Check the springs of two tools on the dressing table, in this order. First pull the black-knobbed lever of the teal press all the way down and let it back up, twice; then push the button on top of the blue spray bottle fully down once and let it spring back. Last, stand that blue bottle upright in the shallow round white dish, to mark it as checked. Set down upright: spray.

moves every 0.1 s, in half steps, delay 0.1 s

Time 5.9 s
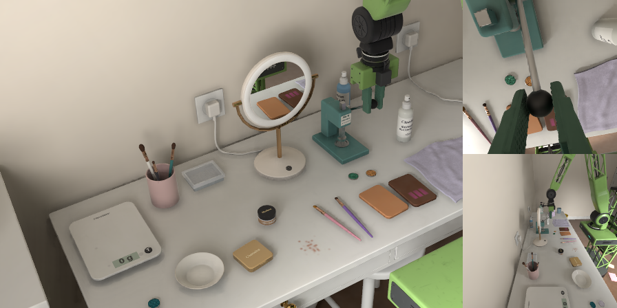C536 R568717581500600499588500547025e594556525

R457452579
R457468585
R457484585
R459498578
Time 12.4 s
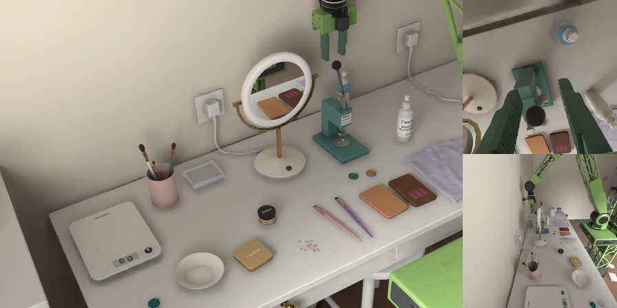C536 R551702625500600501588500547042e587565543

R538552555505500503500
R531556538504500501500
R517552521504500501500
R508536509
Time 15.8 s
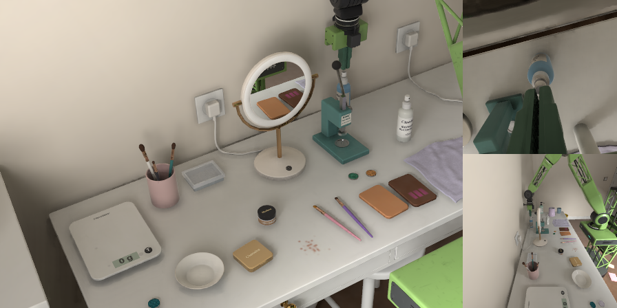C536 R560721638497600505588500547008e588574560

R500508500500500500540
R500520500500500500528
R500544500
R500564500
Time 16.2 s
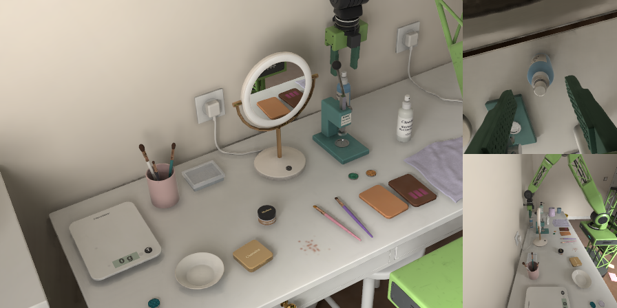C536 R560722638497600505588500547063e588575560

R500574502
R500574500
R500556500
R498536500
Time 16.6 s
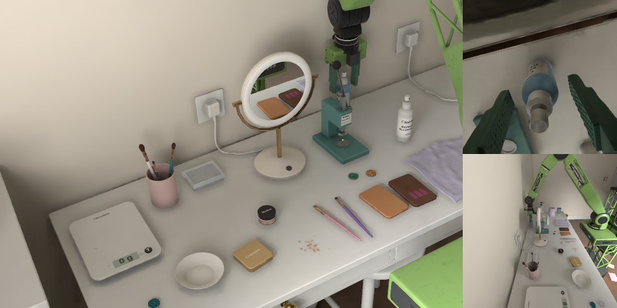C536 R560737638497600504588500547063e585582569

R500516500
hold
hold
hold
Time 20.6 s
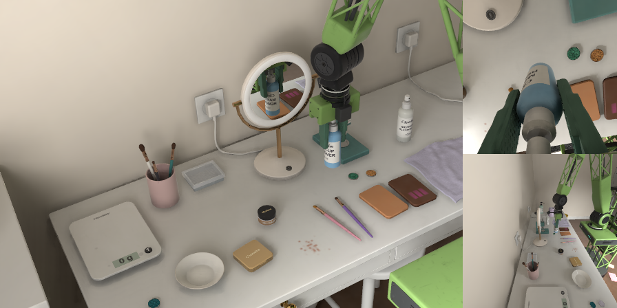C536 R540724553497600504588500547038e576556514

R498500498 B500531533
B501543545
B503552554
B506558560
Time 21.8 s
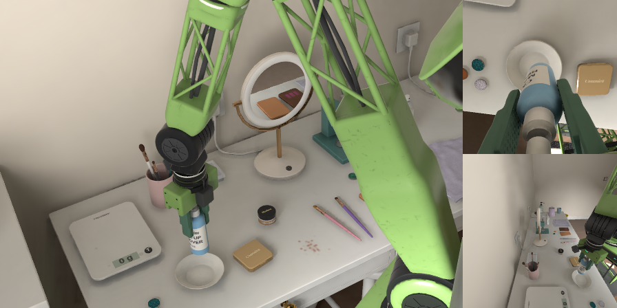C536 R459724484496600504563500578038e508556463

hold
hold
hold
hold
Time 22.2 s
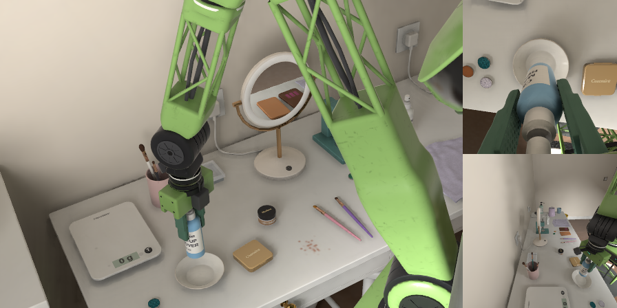C536 R458724484496600503562500578038e507556462

R500504500
R502526498
R501548496
R501556496
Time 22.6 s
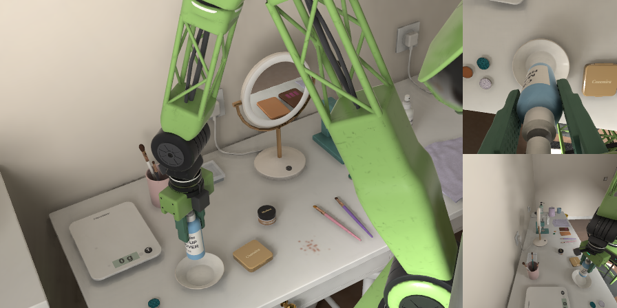C536 R459726483496600503562500578039e504557463

R503552495
R502542498
R502530500
R502518500
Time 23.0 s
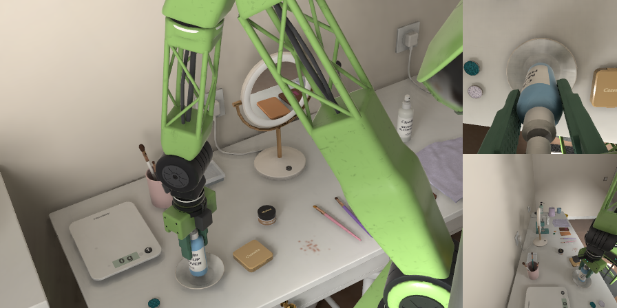C536 R458737483496600503562500578038e492563468

R500512500
hold
hold
hold
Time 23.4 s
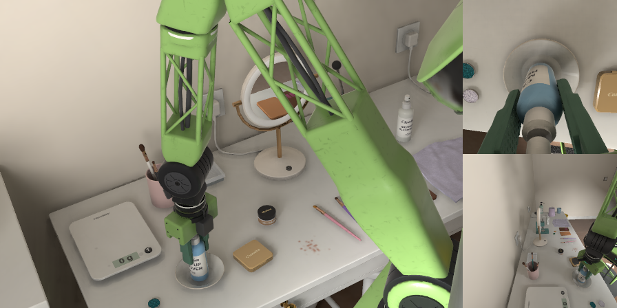C536 R459740483496600503562500578038e489565469

hold
R500502500500500500525
hold
hold
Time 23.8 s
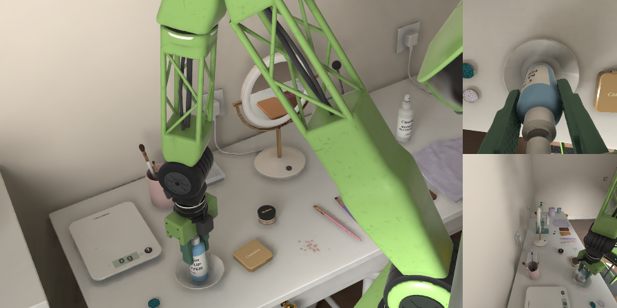C536 R459740483496600503562500578042e489565469

hold
hold
hold
R500486500
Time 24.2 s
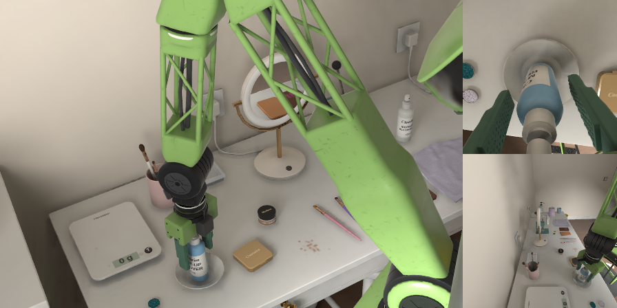C536 R459740483496600503562500578064e489566469

R500464500
R500436500
R500414500
R500402500
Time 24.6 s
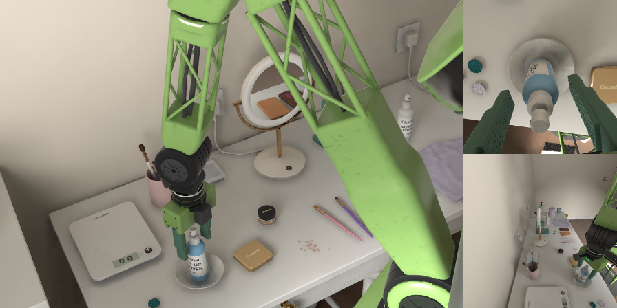C536 R459731483496600503562500578064e497561466

R500406500
R500424500
R500446500
R498468500
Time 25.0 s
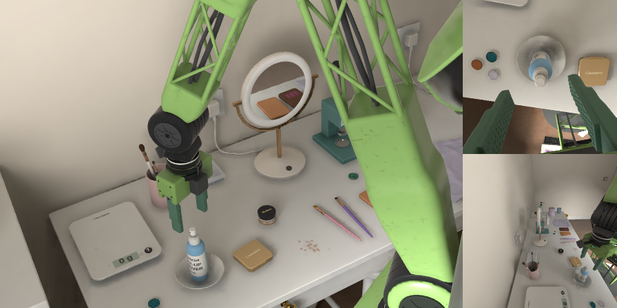C536 R459712483496600503562500578064e517552457

R500486500
hold
hold
hold
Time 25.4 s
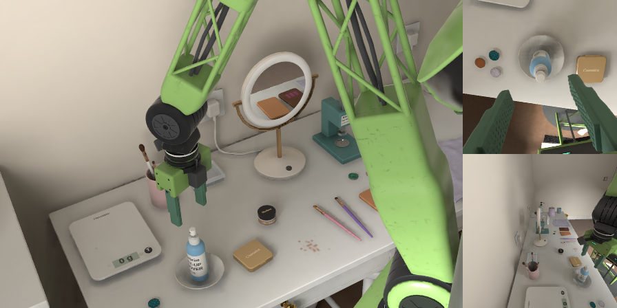C536 R459709483496600503562500578064e522550455

hold
hold
hold
hold
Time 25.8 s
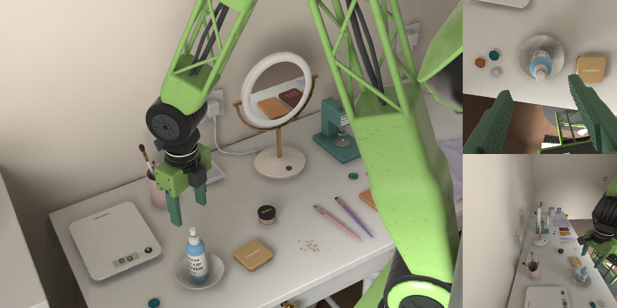C536 R459709483496600503562500578064e521550455

hold
hold
hold
hold
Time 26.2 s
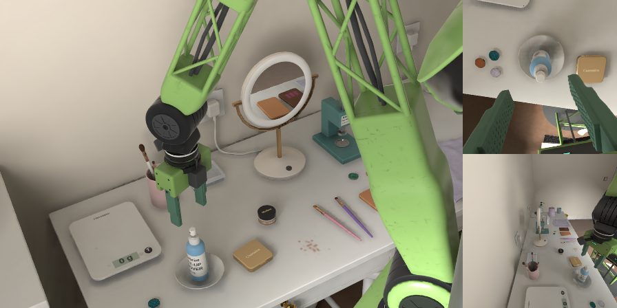C536 R459709483496600503562500578064e521550455

done
